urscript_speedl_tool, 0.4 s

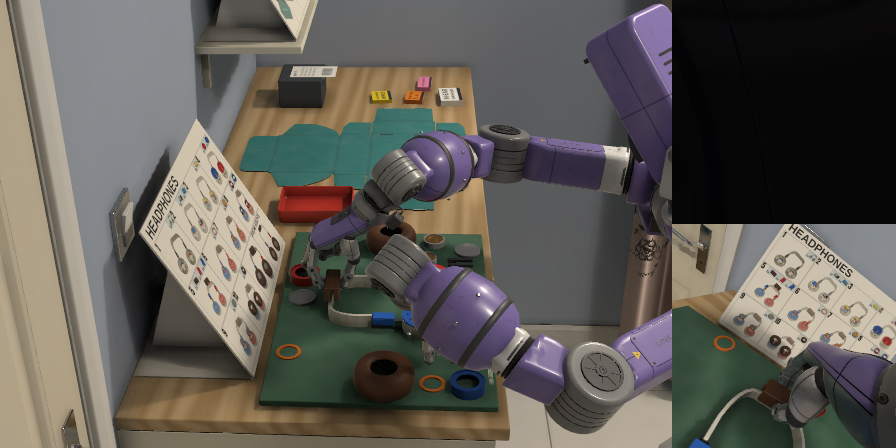R -33 923 1469, -4 100 0, -100 -4 8, 20, tips 15 29 124, 24 63 125, 7 64 125, -10 42 56. L 124 910 1253, 0 100 0, -45 0 -89, 31, tips 15 -24 124, 24 -70 125, 6 -70 125, -10 -41 66. Base. Camera 988, -1 48 87, 100 3 0

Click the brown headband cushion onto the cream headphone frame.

speedl(in_tool([0.000, 0.004, 0.004, -0.01, -0.01, 0.00]), a=5) # right
rq_move(241) # right
set_thumb([0.000, 0.000, 0.000]) # right
set_index([0.000, 0.000, 0.000]) # right
set_middle([0.000, 0.000, 0.000]) # right
set_ring([0.000, 0.000, 0.000]) # right
speedl(in_tool([0.000, 0.000, 0.000, 0.00, 0.00, 0.00]), a=5) # left
rq_move(173) # left
set_thumb([0.000, 0.000, 0.000]) # left
set_index([0.000, 0.000, 0.000]) # left
set_middle([0.000, 0.000, 0.000]) # left
set_ring([0.000, 0.000, 0.000]) # left
set_base([0.000, 0.000, 0.000])
